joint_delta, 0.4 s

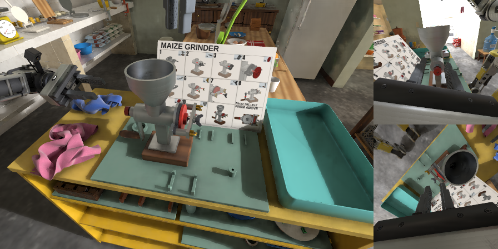R joints 127 -11 -96 43 -52 104 -91, 440 88 401, -2 7 -100, 52 85 5, 20. L joints 83 58 -106 48 8 102 51, 484 329 227, -2 -100 0, -94 2 -33, 40. Torso joints 431. Base. Camera 122 15 471, 73 13 -67, 18 -98 0

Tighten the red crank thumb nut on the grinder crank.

done
